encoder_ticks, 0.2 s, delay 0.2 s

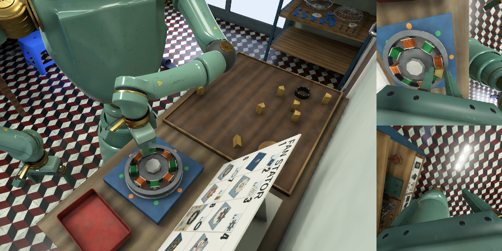R joints 70 71 -125 119 -155 54 -92, 250 -350 686, 0 0 -100, -49 -87 0, 108. L joints 78 3 -81 89 111 -121 37, 425 -54 897, 0 1 -100, -100 -3 0, 27. Torso joints 306. Base. Camera 863 -155 1491, -57 33 -75, 48 88 1
2843,2851,625,3399,283,2667,1002,108,2932,2078,1129,3065,3307,671,2467,27,306,0,0,2048

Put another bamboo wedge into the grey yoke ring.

2843,2851,625,3399,283,2667,1002,108,2959,2078,1129,3071,3340,662,2482,27,306,0,0,2048
